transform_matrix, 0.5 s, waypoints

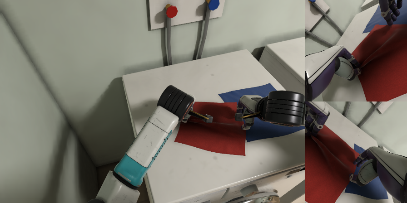R 528 -164 34, 0 0 -100, 96 -29 0, 31, tips 15 25 122, 21 71 123, 4 71 123, -12 71 120, -28 73 107. L 604 0 15, 0 0 -100, -83 56 0, 0, tips 15 -39 122, 21 -52 120, 4 -50 123, -12 -48 120, -28 -50 106. Camera 209 194 608, 64 -13 -76, -26 -97 -5
right matrix: 0.286 0.958 0.000 0.528 0.958 -0.286 0.002 -0.164 0.002 0.000 -1.000 0.034; gripper: 0.031; thumb: 0.015 0.025 0.122; index: 0.021 0.071 0.123; middle: 0.004 0.071 0.123; ring: -0.012 0.071 0.120; little: -0.028 0.073 0.107
left matrix: -0.558 -0.830 0.001 0.604 -0.830 0.558 -0.003 0.000 0.002 -0.003 -1.000 0.015; gripper: 0.000; thumb: 0.015 -0.039 0.122; index: 0.021 -0.052 0.120; middle: 0.004 -0.050 0.123; ring: -0.012 -0.048 0.120; little: -0.028 -0.050 0.106

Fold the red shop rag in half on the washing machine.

right matrix: 0.285 0.958 0.000 0.550 0.958 -0.285 0.001 -0.117 0.001 0.000 -1.000 0.035; gripper: 0.032; thumb: 0.015 0.024 0.122; middle: 0.004 0.072 0.123
left matrix: -0.558 -0.830 -0.002 0.626 -0.830 0.558 -0.003 0.047 0.004 0.000 -1.000 0.018; thumb: 0.018 -0.060 0.112; index: 0.020 -0.042 0.116; middle: 0.005 -0.044 0.120
